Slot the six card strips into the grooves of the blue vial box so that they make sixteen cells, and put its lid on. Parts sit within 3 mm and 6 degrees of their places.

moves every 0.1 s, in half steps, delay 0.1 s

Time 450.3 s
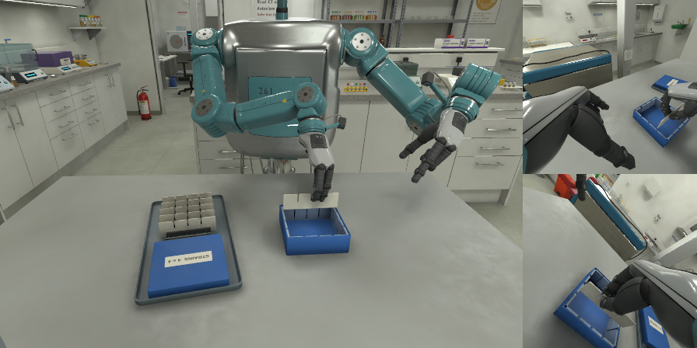C525 R532588408495600493506493400000t515541625i521554625m504555625e467557464 L579569403443581515515493599061t515505624i515401626m506457575e625564481

R502510500e499492494 Lt500488500i500509499
R504506500e499490494 Lt500487500i500511500
R504504500500500498500t501505498i500497499m500497498e497490494 Lt500487500i500512500
R500502500500500496500e489492495 Lt500489500i500512500
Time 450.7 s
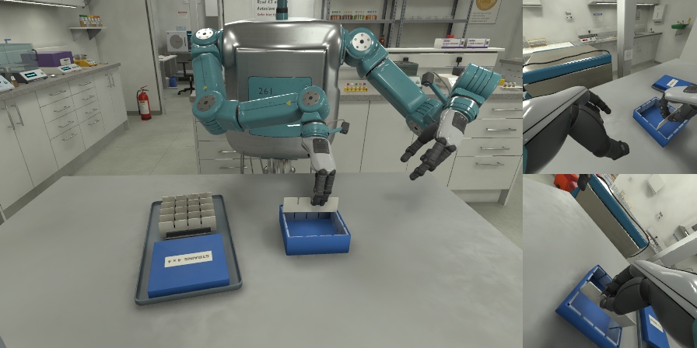C525 R533590407492600494505495400000t515541625i521554625m504555625e468554463 L579569403443581515515493599039t515490624i516415625m506457575e625564481

R496502500501500494500e485496496 Lt500491500i500512500
R496504504e485496496 Lt500492500i500512500
R498504504e489494495 Lt500491500i500512500
R498504498e493490493 Lt500490500i499506500
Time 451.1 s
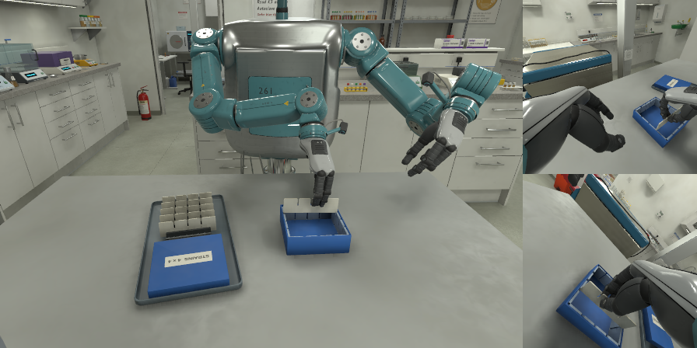C525 R533591408495600495505495400000t515541624i521554625m504554625e466553462 L579569403443581515515493599019t515477625i516429626m506457574e625564481

R498506496e495488493 Lt500496500i500506500
R500506498e495490494 Lt500496500
R500504502e496492496 Lt500498499i500506499m500500499
Lt500498500i500501500m500499500
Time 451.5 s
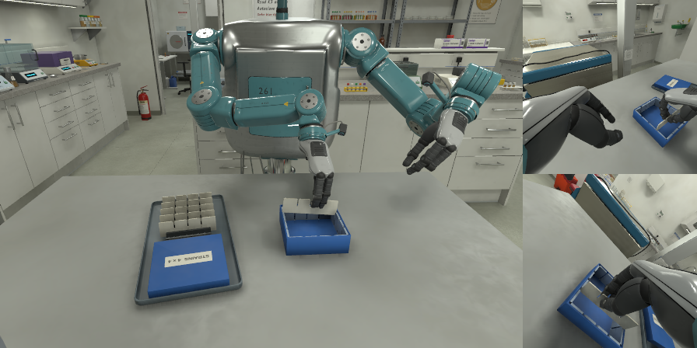C525 R532592408495600495505495400000t515541624i521554625m504554625e465551460 L579569403443581515515493599008t515470625i515438626m506457574e625564481

hold
hold
hold
R500494500
R500488500e497486492
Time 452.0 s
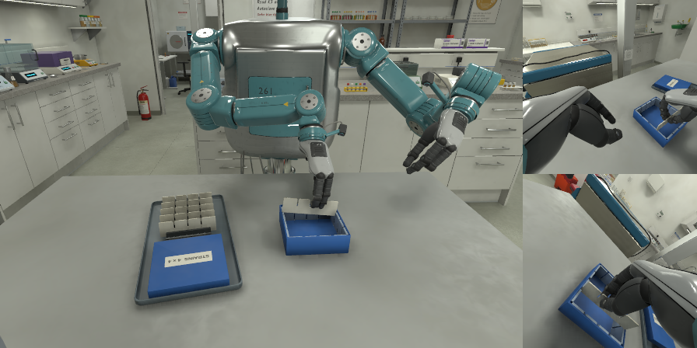C525 R532592408495600495505495400000t515541624i521554625m504554624e464551460 L579569403443581515515493599006t515468625i516439626m506456574e625564481

R502480498m500499500e499476488 Lm500501500
R500478498498500502500e503472488
R500482500498502504500e505476489
R500492500500502504500e505480491
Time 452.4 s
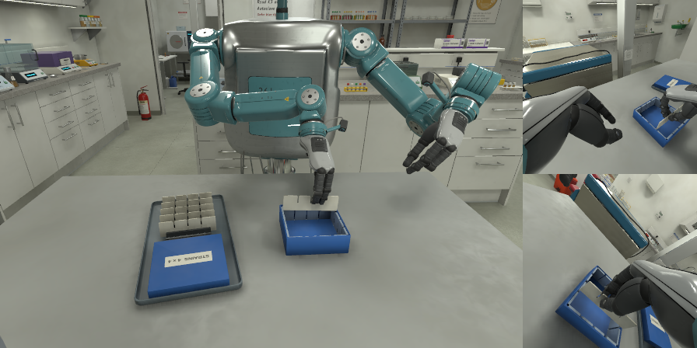C525 R532589408495600494505494400000t515541624i521554625m504554625e464547458 L579568403443581515515493599005t515468625i516439626m506457575e625564481

hold
R500498498500500502500
hold
hold
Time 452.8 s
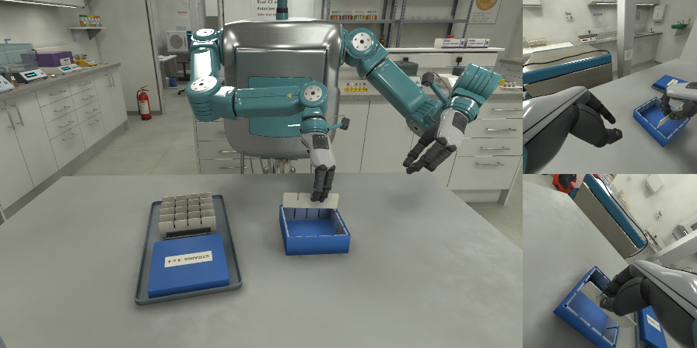C525 R532588407493600494504495400000t515541624i521554625m504555625e465544457 L579569403443581515515493599005t515468625i516439626m506457575e625564481

R498510500500496498500
R498520502498494496500e486502500
R500516502e492494497
R506506499e500488496
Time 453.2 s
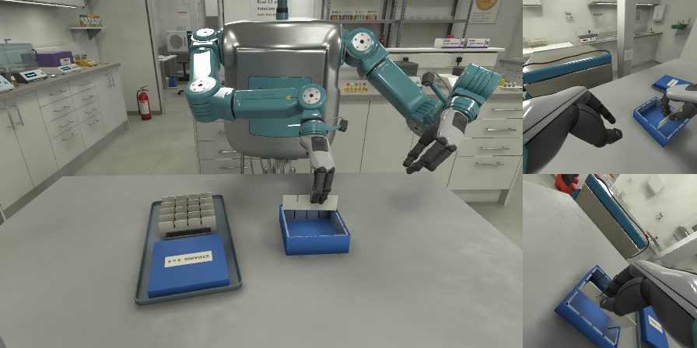C525 R532590408493600494507494400000t515541624i521554625m504555625e463544457 L579569403443581515515493599005t515468625i516439626m506457575e625564481

R504504498502500496500
R500504498501500494500
R496504500
R496502504500500496500
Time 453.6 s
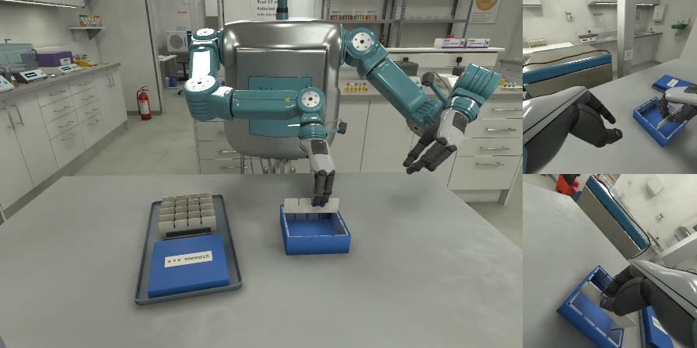C525 R533591407496600494507494400000t515541624i521554625m504555625e462543457 L579569403443581515515493599005t515468625i516439626m506457575e625564481

R498502502500500498500
R500504498
R500504498
R500504500
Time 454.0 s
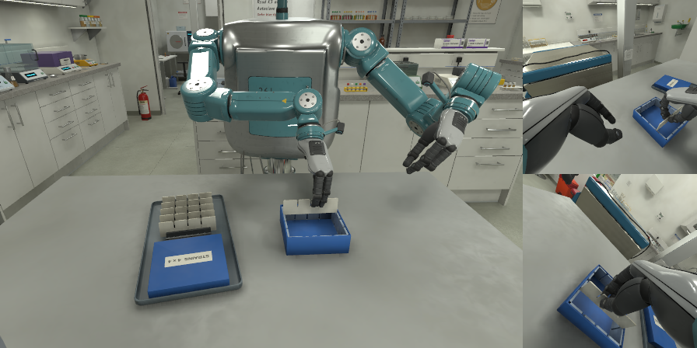C525 R532592408498600493507494400000t515541624i521554625m504555625e461544457 L579569403443581515515493599005t515468625i516439626m506457575e625564481

hold
hold
hold
R500512502
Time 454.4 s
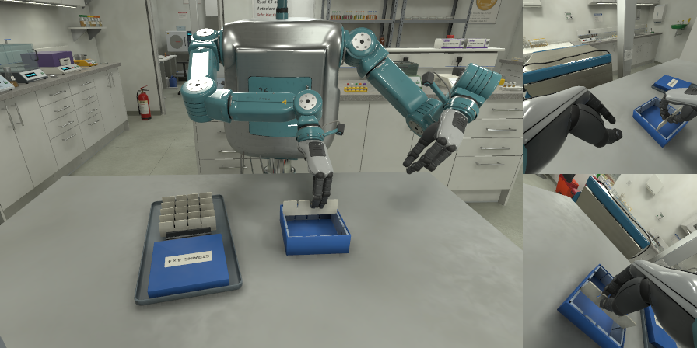C525 R532592408498600494507494400000t515541624i521554625m504555625e461544457 L579569403443581515515493599005t515468625i516439626m506457575e625564481

R500526502500502500500
R500534502
R500534500
R500528500
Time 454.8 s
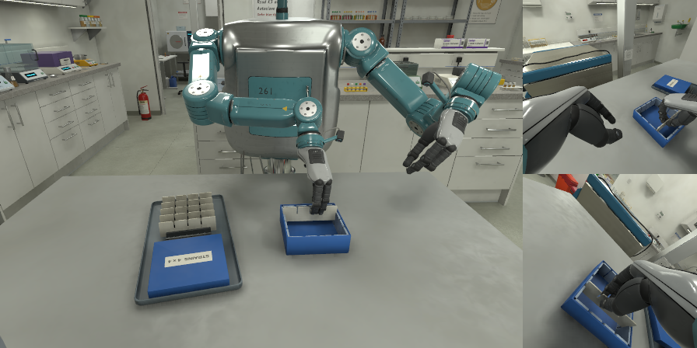C525 R532597408497600494506494400000t515541624i521554625m504555625e462547458 L579569403443581515515493599005t515468625i516439626m506457575e625564481

R500518500
R500510500
hold
hold
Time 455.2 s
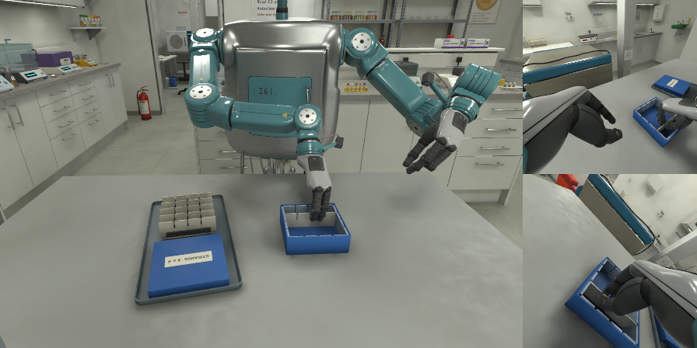C525 R532601408498600494506494400000t515541624i521554625m504555625e462549459 L579569403443581515515493599005t515468625i516439626m506457575e625564481

hold
hold
R500502498t500503499i500498499
Rt500499500i500499500m500499500
Ri500501500m500501500
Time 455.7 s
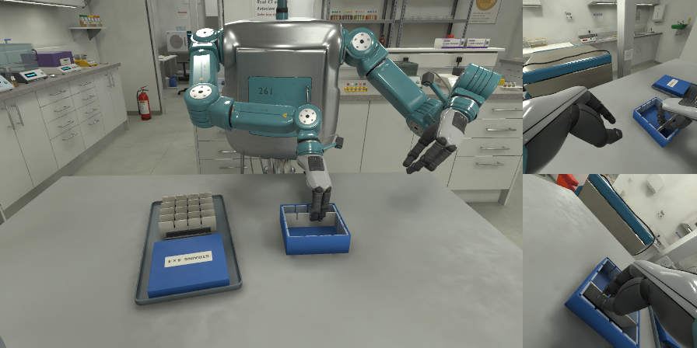C525 R532601408498600493506494400000t515541624i522554625m504555625e462549459 L579569403443581515515493599005t515468625i516439626m506457575e625564481

R500500500t500498500i500502500m500502500
Rt500498500i500503500m500503500
R500492498t500497500i500504500m500504500
R500466498t500496500i500504500
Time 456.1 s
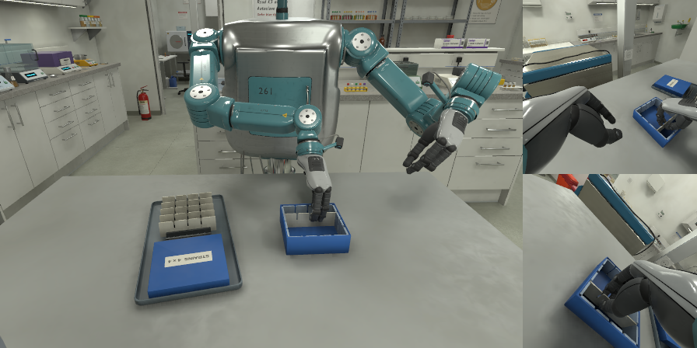C525 R532601408497600494506494400004t515538624i522557625m504557625e463549459 L579569403443581515515493599005t515468625i516439626m506457575e625564481

R496440500t500496500e488468485
R470436499500498500500m500501500
R439446495500496500500
R411470494500494500500
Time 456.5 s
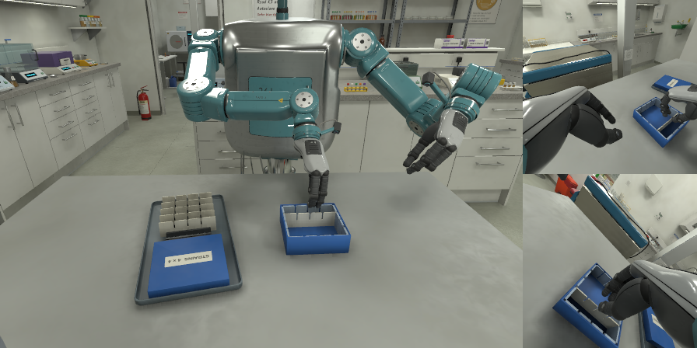C525 R528590407498600493507493400011t515534624i522560625m504559625e459544457 L579569403443581515515493599005t515468625i516439626m506457575e625564481

R397490494500492498500
R392500492500492498500e392494521
R392500490500494498500e398488526
R394500492500494500500e403488531
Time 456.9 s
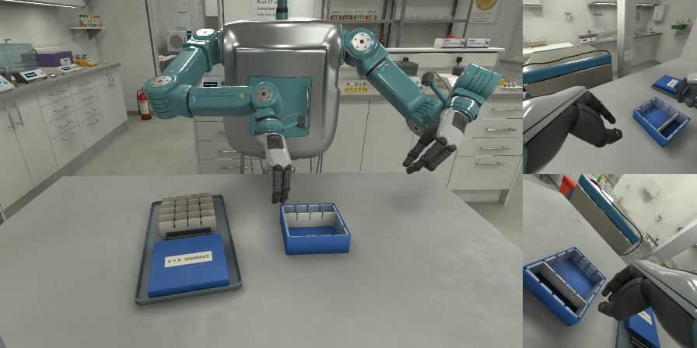C525 R507587406499600492512492401011t515534624i522560625m504559625e438543459 L579568403443581515515493599005t515468625i516439626m506457575e625564481

R392504492500492498500e406492539
R390504490500492498500e409490547
R390506490500494498500e417488550
R396512490500494498500e429488550
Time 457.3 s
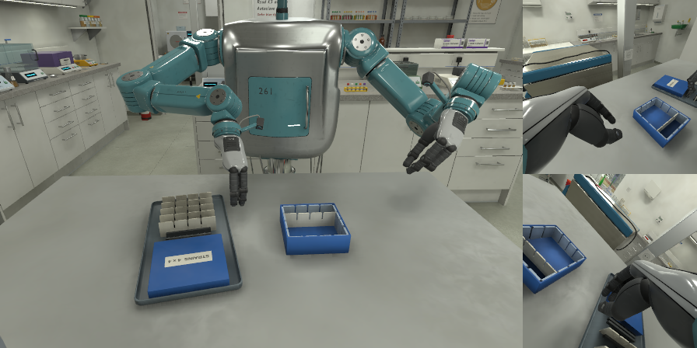C525 R484588404501600492517492402011t515534624i522560625m504559625e418540467 L579568403443581515515493599005t515468625i516439626m506457575e625564481

R404520489500494498500e441490547
R418528491500494500500
R437532495500496500500
R464522498500498500500
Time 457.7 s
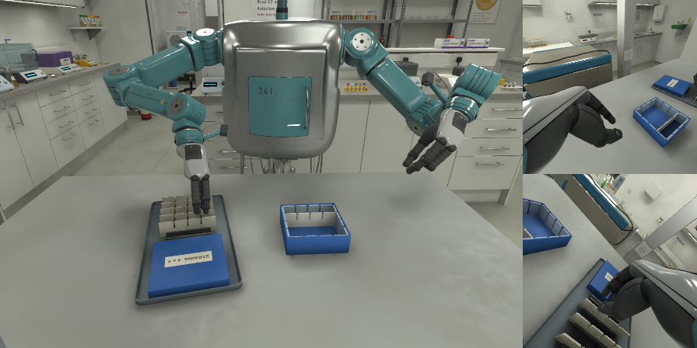C525 R465592402502600492521491403011t515534624i522560625m504559625e405538477 L579569403443581515515493599005t515468625i516439626m506457575e625564481

hold
hold
hold
R498514498
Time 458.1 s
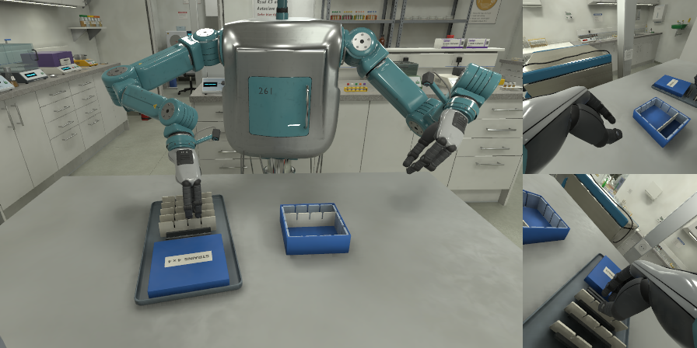C525 R462594402502600492522491403011t515534624i522560625m504559625e403539479 L579569403443581515515493599005t515468625i516439626m506457575e625564481

R496528498
R496532500
R500524500
R500514502
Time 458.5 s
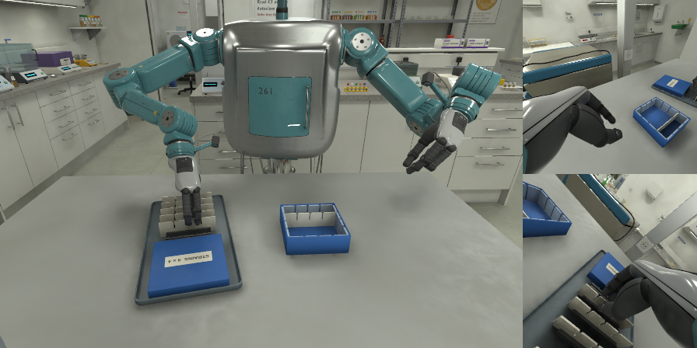C525 R462599402502600492522491403011t515534624i522560625m504559625e403541480 L579569403443581515515493599005t515468625i516439626m506457575e625564481

hold
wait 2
Rt500505500i500495500m500495500
hold
Rt500505500i500495500m500495500
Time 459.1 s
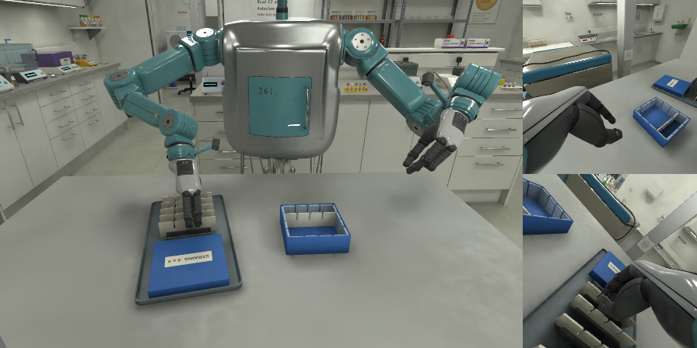C525 R462600402502600492522491403010t515534624i522559626m504559625e404542480 L579569403443581515515493599005t515468625i516439626m506457575e625564481

Rt500505500i499494500m501495500
Rt500504500m500495500
Rt500501499i500498499m500499499
Rt501505498i500497498m500499499
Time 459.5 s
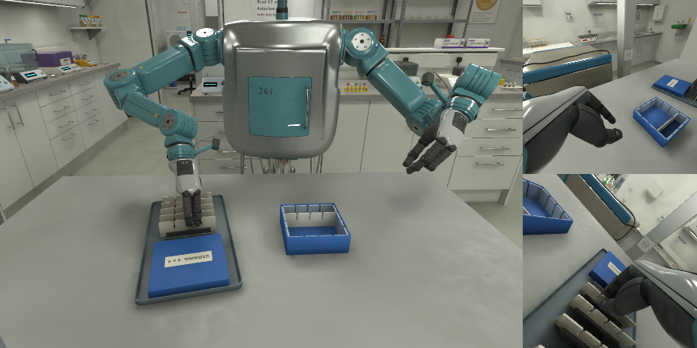C525 R462600402502600491522491403000t515539625i521553626m504553626e404542480 L579569403443581515515493599005t515468625i516439626m506457575e625564481

Rt501507497
Ri500497499m500498499
hold
Ri499496499
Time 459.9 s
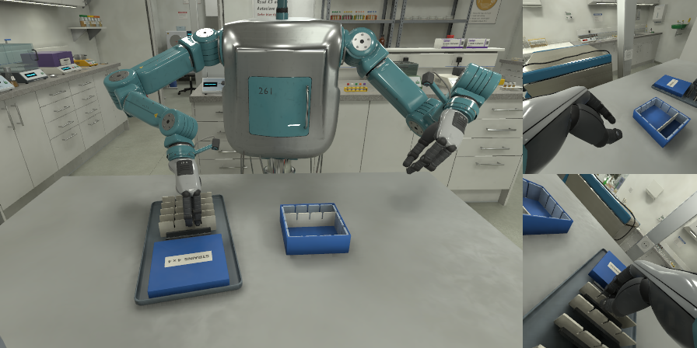C525 R462600402502600492522491403000t515540624i521553625m504554625e404542480 L579569403443581515515493599005t515468625i516439626m506457575e625564481

hold
hold
R500470500
R506438499
R528424499500502500500
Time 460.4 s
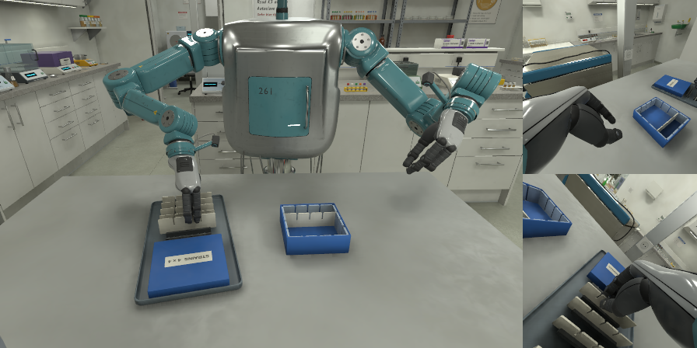C525 R462596402502600491522491403000t515540624i521553626m504553625e403541480 L579569403443581515515493599005t515468625i516439626m506457575e625564481

R556430498502504500500e522474465
R586456496502506498500e547488450
R604482494500506498500e566506444
R612496495500508500500e580516444
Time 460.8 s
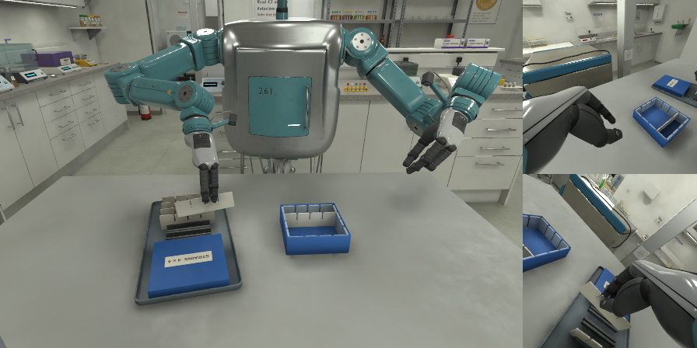C525 R475585402503600492519492402000t515540624i521553626m504553625e408536474 L579569403443581515515493599005t515468625i516439626m506457575e625564481

R612498497500508500500e587514448
R612496497500508498500e591510453
R610498497500508498500e594508459
R612498497500508498500e601506464
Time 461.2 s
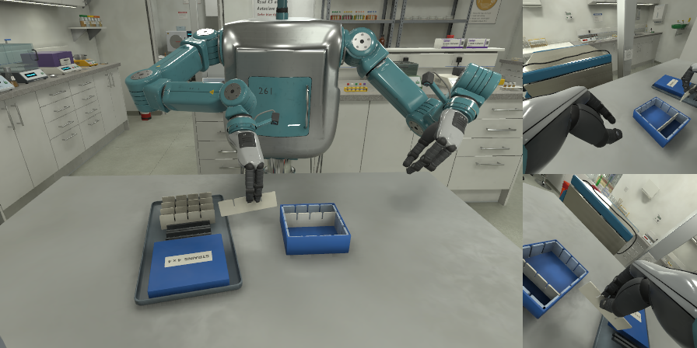C525 R499584401503600492513492401000t515540624i521553626m504553625e426539462 L579569403443581515515493599005t515468625i516439626m506457575e625564481

R612500497498506498500e603506472
R606502498498506498500e602504480
R595506499500506500500e595502489
R581512501500506500500t500505499e584496494
